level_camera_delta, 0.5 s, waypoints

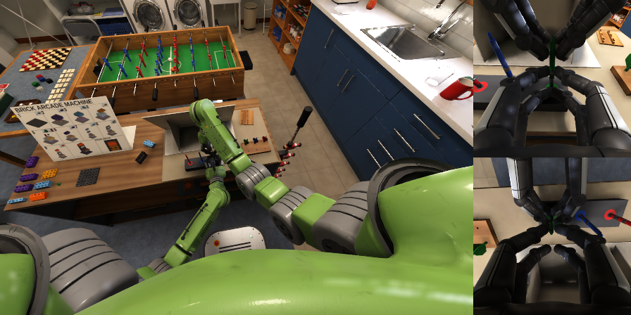R -122 666 425, 0 100 0, -98 0 -17, 6, tips 18 -11 146, 18 11 146, -18 10 147, -18 -9 147. L -116 719 400, -17 35 92, 98 0 19, 1, tips 18 8 146, 18 -9 146, -18 -5 145, -18 5 145. Base. Camera 1550, 0 87 49, 100 0 0

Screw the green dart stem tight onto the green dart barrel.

R501501500500510500494t500515493i500478489m500477489r500522488 L500499499500500500499t500480489i500529483m500524485r500474484 B500500500
